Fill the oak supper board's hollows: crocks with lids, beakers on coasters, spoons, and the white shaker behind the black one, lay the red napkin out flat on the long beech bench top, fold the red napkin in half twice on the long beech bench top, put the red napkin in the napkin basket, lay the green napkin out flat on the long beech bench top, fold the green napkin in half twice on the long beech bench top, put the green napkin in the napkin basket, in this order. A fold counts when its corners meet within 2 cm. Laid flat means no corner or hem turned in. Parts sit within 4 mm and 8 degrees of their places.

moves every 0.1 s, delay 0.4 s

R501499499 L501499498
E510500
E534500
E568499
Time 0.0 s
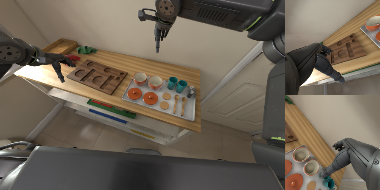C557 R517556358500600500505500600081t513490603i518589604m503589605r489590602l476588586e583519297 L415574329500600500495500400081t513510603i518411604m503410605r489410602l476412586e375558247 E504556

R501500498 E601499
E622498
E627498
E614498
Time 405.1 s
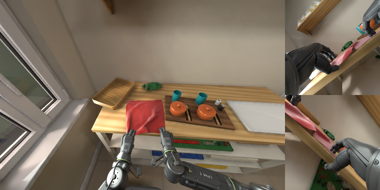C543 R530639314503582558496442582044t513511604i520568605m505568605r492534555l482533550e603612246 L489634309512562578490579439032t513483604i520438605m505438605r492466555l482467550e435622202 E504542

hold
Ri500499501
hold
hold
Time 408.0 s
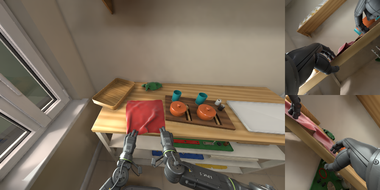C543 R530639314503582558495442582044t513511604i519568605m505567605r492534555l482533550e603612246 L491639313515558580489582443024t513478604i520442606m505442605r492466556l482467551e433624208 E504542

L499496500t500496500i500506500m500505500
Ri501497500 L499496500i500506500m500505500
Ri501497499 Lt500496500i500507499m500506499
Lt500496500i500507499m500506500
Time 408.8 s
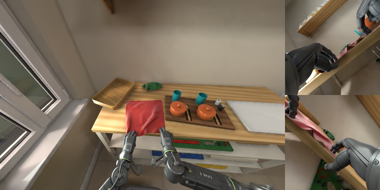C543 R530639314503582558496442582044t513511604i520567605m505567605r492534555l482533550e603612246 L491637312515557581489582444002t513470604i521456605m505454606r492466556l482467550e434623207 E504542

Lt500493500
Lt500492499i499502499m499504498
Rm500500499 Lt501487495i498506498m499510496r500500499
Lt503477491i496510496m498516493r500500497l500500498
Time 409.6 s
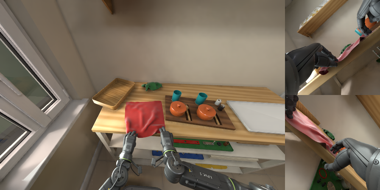C543 R530639314503582558496442582044t513511604i520568605m505567605r492534555l482533550e603612246 L491636312515557581489582444000t512466606i521461605m506456607r492466555l482467549e434623207 E504542

Lr500500498l500500498
Lt503473488r500500498l500500498
L501500500r500500498
L501497501499501500500r500500498l500500498
L502491501498501500500r500500498l500499498
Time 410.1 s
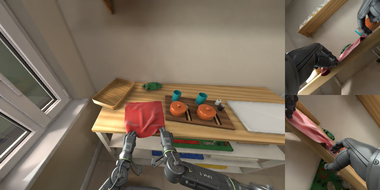C543 R530639314503582558495442582044t513511604i520568605m505568605r492534555l482533550e603612246 L491636312515557581489582444000t512465606i521462604m507456607r492466551l483467546e434623207 E504542

L502483502497501500500r500499498
L502477501496500501500e510500494
L502473501496500501500
L502473500496500501500r499499499l500499500
Rm500500499 L502473500496501501500
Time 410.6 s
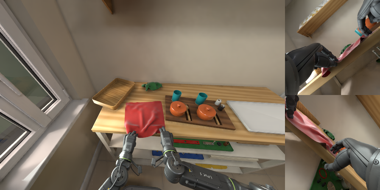C543 R530639314503582558495442582044t513511604i520567605m505568605r492534555l482533550e603612246 L491635313515558580489581443000t512466606i521462604m507457607r492466548l482466543e436623205 E504542

L502477500r500499499
L501481500497501500500
L501487500
Rm500500501
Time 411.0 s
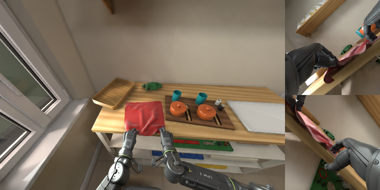C543 R530639314503582558495442582044t513511604i520567605m505568605r492534555l482533550e603612246 L492627313515562577488579439000t512466606i521462604m507457607r491465547l482465543e436624206 E504542

L500497499
hold
Ri500498500
hold
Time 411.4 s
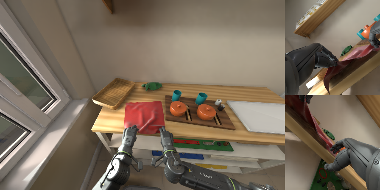C543 R530639314503582558495442582044t513511604i520567605m505568605r492534555l482533550e603612246 L492622313515564575488577437000t512465606i521462604m507457607r492464547l482465543e434624209 E504542

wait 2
L500502499500500501500
L500506499501500503500
L501511498501500505500
L502515496502501506500
Rm500500499 L503518495502501507500
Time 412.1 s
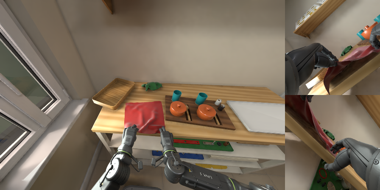C543 R530639314503582558495442582044t513511604i520568605m505568605r492534555l482533550e603612246 L492621313515564575488577437000t512465606i521462604m507457607r492464547l482465543e434624209 E504542

L503520494502501508500
L503521495502502509500
Rm500500501 L502521495502502509500
Rm500500501 L502520496
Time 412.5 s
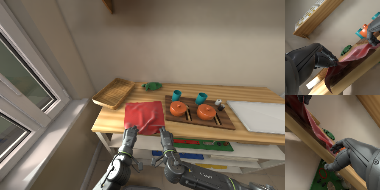C543 R530639314503582558495442582044t513511604i520568605m505568605r492534555l482533550e603612246 L492625312512564576484577438000t512465606i521462604m507457607r492464547l482465543e435624207 E504542

L501519498501501505500
L500515500
L499512501
L499507501
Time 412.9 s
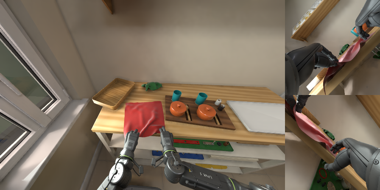C543 R530639314503582558496442582044t513511604i520568605m505568605r492534555l482533550e603612246 L493631311508563577476576440000t512465605i521462604m507457607r492464547l482465543e436623205 E504542

hold
hold
hold
hold
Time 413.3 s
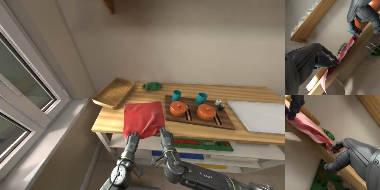C543 R530639314503582558495442582044t513511604i520568605m505568605r492534555l482533550e603612246 L493636311506563577473576441000t512465605i521462604m507457607r492464547l482465543e437623205 E504542

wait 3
Rm500500499 Lt503480492i496505498m498511494r500500501
Lt501499498i500492502m499495498r500500503l500500502
Lt500518500i500478502m499482499r500502507l501502506
Rm500500501 Lt500522500i500475501m499481499r500501504l501502506
Rm500500501 Lt500520499i499480498m498483499
Ri499498500 Lt500509499i499490498m499492499r500500502l500501502
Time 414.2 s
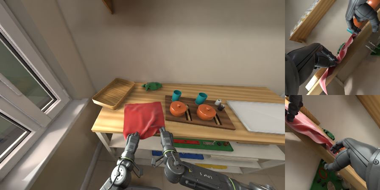C543 R530639314503582558496442582044t513511604i520568605m505568605r492534555l482533550e603612246 L493636311506563577473576441000t512465606i520461605m508456607r492464547l482465543e437623205 E504542

hold
hold
Lr500500501
Ri500497500 Lr500500501
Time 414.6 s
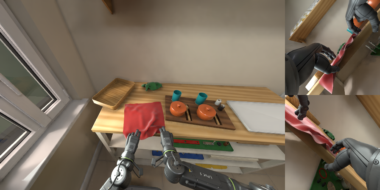C543 R530639314503582558496442582044t513511604i520568605m505568605r492534555l482533550e603612246 L493636311506563577473576441037t512486605i520436605m506436605r492465552l483467549e437623205 E504542

hold
hold
hold
L499500496500500497500e496498498
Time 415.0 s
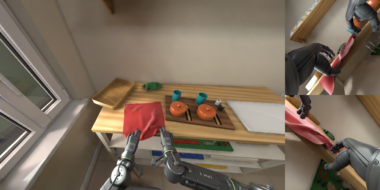C543 R530639314503582558495442582044t513511604i520568605m505568605r492534555l482533550e603612246 L493636311506563577473576441040t512487605i520434605m506434605r492466555l482467550e437623205 E504542

L497500492500500494500
L494499486499500489500
L491495483498500485500t500497500i500502500m500503500
L487481487495500488500i500501501m500501500
L483465496492501492500t501491499i500504500m500504499r500500499l500500499e476494502
Ri500497500 L481457511488502498500t500496500i500504500m500504500r500500501l500499500
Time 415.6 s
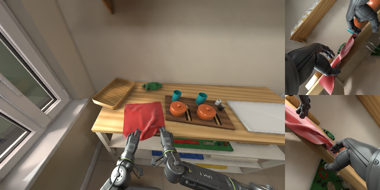C543 R530639314503582558495442582044t513511604i520568605m505568605r492534555l482533550e603612246 L493636310508563577475576440040t512487605i520434605m506434605r492466555l482467550e435622203 E504542

Rm500500499 L481460524485504503500t500496500i500505500m500505500l500500501
L484474539481506506500t500497500i500504500m500504500l500500501
Ri500497500 L488488550479506508500t500496500i500505500m500505500
Rm500500501 L490497559479506509500t500496500i500505500m500504500
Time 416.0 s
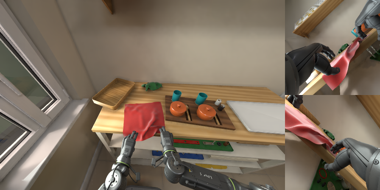C543 R530639314503582558496442582044t513511604i520568605m505568605r492534555l482533550e603612246 L489630307516565574485576436032t513481604i520437605m506438605r492466555l482467549e428620203 E504542

Rm500500501 L490499563479505509500t500496500i500505500m500504500
L488499566479505509500t500496500i500505500m500504500
L487499566479504509500t500496500i500505500m500504500
L487498566479504509500t500496500i500505500m500504500
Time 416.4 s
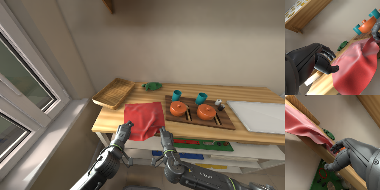C543 R530639314503582558496442582044t513511604i520568605m505568605r492534555l482533550e603612246 L484623318516579559479561424022t513478604i520443605m506443605r492466556l482467550e416622230 E504542

L488498565479504508500t500496500i500505500m500505500
Ri501498500 L488498564479504508500t500496500i500505500m500505500
L489501562480504507500t500496500i500505500m500505500
L490510554484503506500t500496500i500506500m500505500
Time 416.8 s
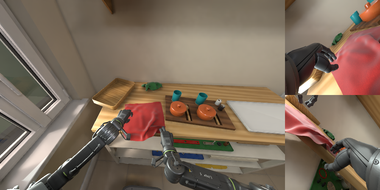C543 R530639314503582558496442582044t513511604i520567605m505568605r492534555l482533550e603612246 L480624338510591539469540414012t513473604i520449605m506448605r492466556l482467550e414617257 E504542

L493520544t499496500m500505500
L496526528495500502500t499495500
L499527515498500500500t500495499i499504499m499503499r500500499l500500499
L499520506t501488495i498506497m499506497r500500497l500500498
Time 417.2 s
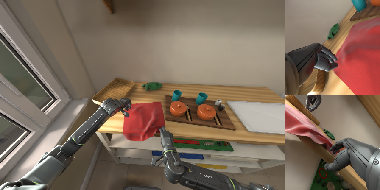C543 R530639314503582558496442582044t513511604i520568605m505568605r492534555l482533550e603612246 L475624357502598517463517409001t513468604i520455606m506454605r492466556l482467550e418608277 E504542

Ri500498500 Lt501487495i498507498m499507497
Lt503479490i497510495m499510494r500500498l501500498
Lt503479490i496512495m499510494r500500498l501500498
Rm500500499 Lr500500498
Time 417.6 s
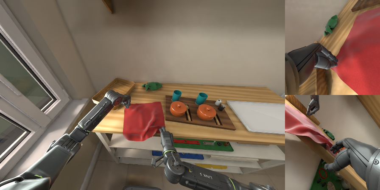C543 R530639313503582558496442582044t513511604i520568605m505568605r492534555l482533550e603612246 L473632366500599510461510408000t512465605i520458605m505458605r492466555l482467550e422607280 E504542

Li495511495r500500498l500500498
Ri499497500 Lr500500498l500500498
Lr500500498
Rm500500501 L500500499r500500498l500500498
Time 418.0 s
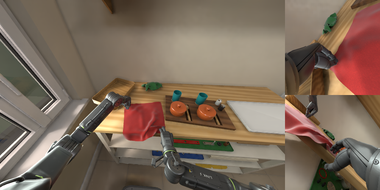C543 R530639313503582558496442582044t513511604i520568605m505568605r492534555l482533550e603612246 L473634366501599510461510408000t513461603i522461605m506460604r492466552l483467547e422607280 E504542

L500502499r500500498
L501503500l500499499
L501504500r499499499l500499499
hold
L500503499r500499499l500499499
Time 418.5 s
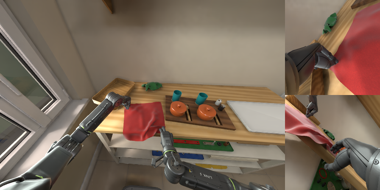C543 R530639313503582558496442582044t513511604i520568605m505568605r492534555l482533550e603612246 L473634366501599511461510408000t513461603i521462604m505460604r492466549l482467544e422607280 E504542

L500502500r500499499
L500501502
Ri500497499 L500501505500501501500r500499499l500499500
L501501509500502501500
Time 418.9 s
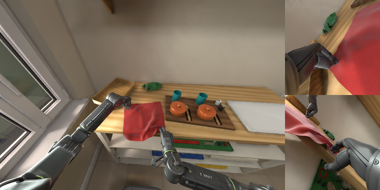C543 R530639313503582558495442582044t513511604i520568605m505568605r492534555l482533550e603612246 L474635367501599511461510408000t513461603i520463604m505460604r492465548l482466543e422608280 E504542

Rm500500499 L502501512500503501500
L502500515500503500500
L502500516500504500500
Ri500497500 L503500517500504500500
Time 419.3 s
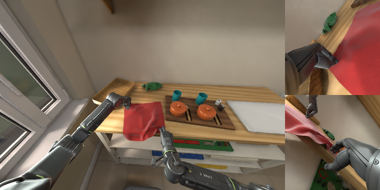C543 R530639314503582558495442582044t513511604i520568605m505568605r492534555l482533550e603612246 L474635368501599511461510409000t513461603i520463604m505460604r492464547l482465543e423607281 E504542

Ri500497501m500500501 L502500517500504501500
L503500518501504501500
L503499518501504501500
L503499518501504500500
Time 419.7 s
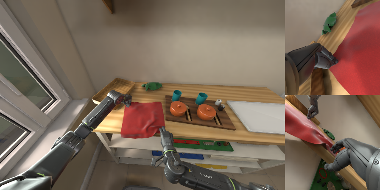C543 R530639314503582558496442582044t513511604i520567605m505568605r492534555l482533550e603612246 L474635373501599510457510410000t513460603i520463604m505460604r492464547l482465543e425605285 E504542

L502499517500504500500
L502499517500504500500
L502499515
Ri500498500 L502500513501502501500
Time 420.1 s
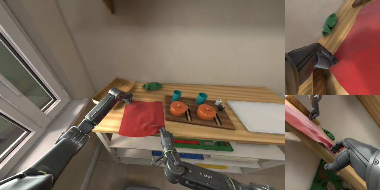C543 R530639314503582558496442582044t513511604i520567605m505568606r492534555l482533550e603612246 L475635379500599510453509412000t513460603i520463604m505460604r492464547l482465543e429602289 E504542

L501499509501502501500
hold
L500499502
hold
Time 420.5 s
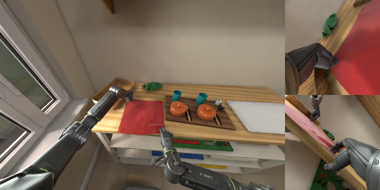C543 R530639313503582558496442582044t513511604i520567605m505568606r492534555l482533550e603612246 L475635384500599510450509414000t513460603i520463604m505460604r492464547l482465543e432599292 E504542

hold
hold
R500501498 L499493497500500499500
R500501496i501499500e499502494 L499487494
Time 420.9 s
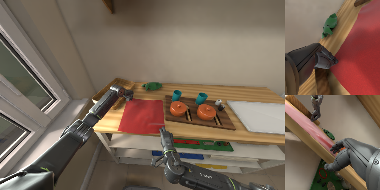C543 R530639313503582558496442582044t513511604i520567605m505568606r492534555l482533550e603612246 L476635385500599511449509415000t513460603i520463604m505460604r492464547l482465543e433598293 E504542

R500501494e498504490 L497478486502497498500t502489495i497503498m499505497r500501501l500500501
R499500493e497505488 L495474477504494498500t501497499i499499500m500500499r500502506l501502504
Re497505489 L493477465508493496500t500510501i500490501m500491501r500501505
R499498496i499497499e497505490 L492483456511493495500t500506502i500494501m500495501r500501503l501502505
R500494499i499496499m500499499e497504492 L492489449513493494500t500511502i500491501m500492501r500500502
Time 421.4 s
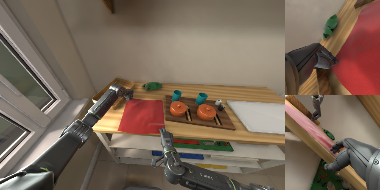C543 R530639312503582558495442582045t513511604i521569606m506569606r492534555l482533550e603612244 L475632384501599511449510414000t513460603i520462604m505460604r492464547l482465543e431598292 E504542

R500489500t500499500i499498500m500500499e497503493 L492492446514493493500t500505501i500496500m500497500l500500503
R501489500502500500500i500501500m500501500e497503492 L493492445514494493500t500508500i500492500m500493500r500500502
R501492500505500499500t500498500i500504500m500502500e497504490 L494492445514494493500t500502500i500499500m500499500
R501496500507500499500e497505488 L495493444514494493500t500506500i500495500m500495500r500500502
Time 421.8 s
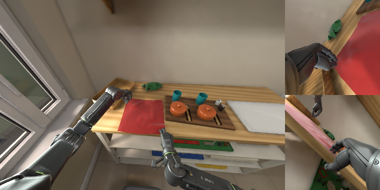C543 R530639311503582557495443582044t513511604i520566605m505568605r492534555l482533550e602614241 L474626372504598522457521412002t512468605i520453606m505453605r492466552l483467548e422605282 E504542

R501498499508500499500t500498500i500503500m500502500e496505487 L495494444514494493500t500502500i500499500m500498500
R501499499508500499500t500498500 L494495443514494493500t500507500i500493500m500493500
R501500499508500499500t500498500i500502500m500502500 L494495444514494493500t500501500i500498500m500499500
R502501499508500500500t500498500m500502500 L495495444515493493500t500506500i500494500m500494500
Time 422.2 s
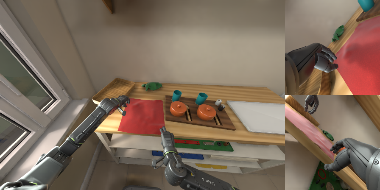C543 R531636312503580560495440580047t512509604i520569605m505569605r492534555l482533550e601615238 L472623356508593537465537414013t512473605i520448606m505448605r492466554l482467550e414613265 E504542

R502502499508500500500t500498500i500502500 L496495445515493493500t500501500i500499500m500499500
R502501498508499501500 L495494445515493493500t500507500i500494500m500493500
R501501498508499501500m500501500 L493495446515493494500t500501500i500499500m500499500
R501501498508499502500 L493500451515493494500t501506500i500494500m500494500
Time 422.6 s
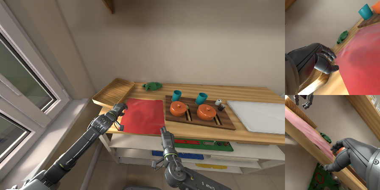C543 R531636312504574567495433574051t512507604i520571605m506571605r492534555l482533550e601616235 L471621340512585551474553419023t512478605i520443605m505443605r492466555l482467550e411618245 E504542

R500501499507499502500t500499500i500501500m500501500 L494507458516493494500t501501500i500499500m500499500
R501501499507498503500 L496517468517494495500t500507500i500494500m500494500
R501501499507498503500t500499500i500501500m500501500 L498526477517494497500t500502500i500499500m500499500
R501500499507498503500t500499500 L500536484513496498500t500506500i500494500m500494500
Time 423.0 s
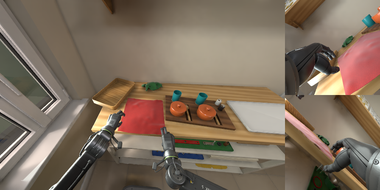C543 R531636312502568573495427568054t512506604i520572605m506573605r492534555l482533550e601615234 L470619324514574565484567427032t512483605i520439606m505438605r492466555l482467550e417621220 E504542

R500501500507499502500 L502540490509497499500t500509500i500491500m500491500
R500501501506499502500 L502538494m500492500
L501531497
R500501501 L500520499
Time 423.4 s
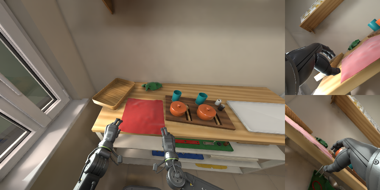C543 R531636313499563578496422563056t512505605i520573605m506573605r492534555l482533550e602615233 L469625317512561578492579440041t513487605i520434606m505434605r492466555l482467550e438620198 E504542

R500500500501500500500
hold
hold
hold
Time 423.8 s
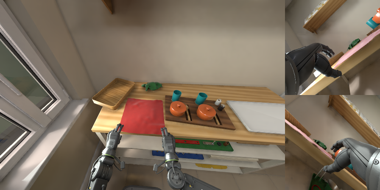C543 R531636313497559581497419559056t512505605i520573605m506574605r492534555l482533550e601615233 L469635315512557581493582443057t512495605i520426606m505426605r492466555l482467550e453619194 E504542

R499506499 L500507500e501501502
R498513498 L500513501e503502503
R498517498 L499517502e504502505
R499516498 L499516502e504502505
R499512498 L499513502e502502504
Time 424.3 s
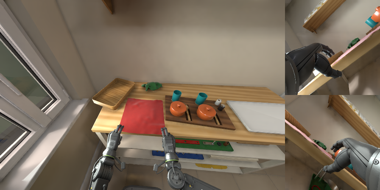C543 R532636313497558581497419558056t512505605i520573605m506574605r492534555l482533550e601615233 L469636315512558581493582443057t512496605i520426606m505426605r492466555l482467550e454619194 E504542

Rt500503500i500498500m500498500 L499508501t500499500i500502500m500503500e500502503
Rt501505500i500496500 L499503499i499500500m500501500e498501501
R499499499t500502500 L499499498t500492500i499503500m500504500r500500499l500500499e496500499
R499498498t500503500i500495500m500495500 L499497497t500497500i500504500m500505500r500501500l500501500e496499498
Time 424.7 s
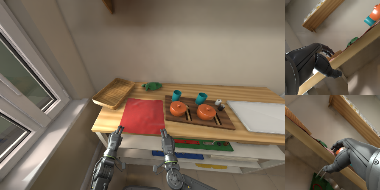C543 R531641313497558581497419558056t512505605i520573605m506574605r492534555l482533550e600616232 L469641316512557581493582443057t512496605i520426606m505426605r492466555l482467550e455620196 E504542

R500497498t500504500i500494500 L499496497t500497500e495499498
R500496498i500494500m500495500 L500496497t500497500i500504500m500505500r500500501e496498497
R500496498t500504500i500494500m500495500 L500496497t500494500i500504500m500505500e496498497
R500496498t500504500m500495500 L500496497t500497500i500504500m500505500e496498498
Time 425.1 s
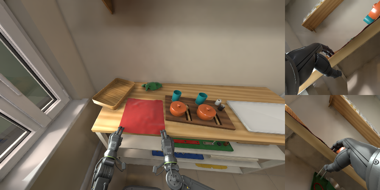C543 R531642312497558581497419558052t513508605i520572605m506573605r492534555l482533550e600616232 L469642316512557581493582443052t512492605i519428606m505428606r492466555l482467550e454620196 E504542

R499496498t500504500i500495500m500495500 L499496498t500495500i500505500m500506500e496499498
R499496498t500504500i500495500m500495500 L499496498i500505500m500506500e496499498
R500496498t500506500i500493500m500493500 L499496498t500494500i500506500m500506500e497499498
R500496499t500504500i500496500 L500496498t500495500i500506500m500506500e497499498
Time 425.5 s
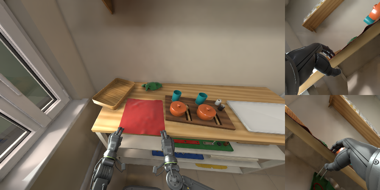C543 R531641312497558581497419558042t513513605i520567605m506567605r492534555l482533550e600616232 L469641315511558581493582443042t513487605i520433606m505433606r492466556l482468550e453620195 E504542

R500496499t500506500i500494500m500495500 L500496498t500493500i500506500m500506500e497499498
R500496499m500494500 L500496497i500506499m500507499e497499498
R499496499t500506500i499493500m500492500 L499496497t500494499i500507499m500507499
R499495498 L499496497t500495500i500506500m500507499
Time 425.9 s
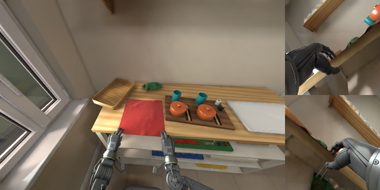C543 R531640311497558581497419558030t513518605i520561605m506561605r492534555l482533550e601616232 L469640315511558581493582443031t513482605i520439606m505439606r492466556l482468550e452619194 E504542

R499495498t500504500i500495500m500493499 L499496498t500495499m500506499
R500496498t500504500i500495500m500493499 L500496498t500496500i500505500m500506500
R500496498t500505500i500495500m500494499 L500496498t500496500i500506500m500506500
Rt499505500i500495500m499494500 Lt500496500i500506500m500506500
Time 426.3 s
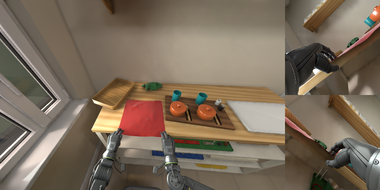C543 R531639311497558581497419558019t513524605i520555605m506556606r492534555l482533550e601616232 L469638314511558581493582443017t513476605i520446605m506446606r492466556l482468550e451619193 E504542

R499498499t499505500i500494500m499494500 Lt500496500i500506500m500507499
Rt500505500i500494500m500494500 Lt500495500i500507499m500507499
Rt500505500i500494500m500493499 Lt500496500i500507498m499507499
Rt500506500i500493499m500492499 Lt500494499m499506499
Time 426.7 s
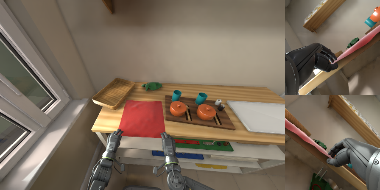C543 R531637311497558581497419558007t513529605i520549605m506549606r492534555l482533550e601615231 L469637313512558581493582443006t513470605i520452606m506452606r492466556l482468550e451619193 E504542

Rt500507499i499493498m499497498 Lt500492499
R499502501500500500500t501508497m499493496 Lt501492497i498502499m500504498
Rt502517494i497491497m499489494r500500498l500500498 Lt502483494i497507498m499508496r500500498l500499498
R500501501t503524489i495488495m498485492 Lt503475489i495511495m498512493l501500498
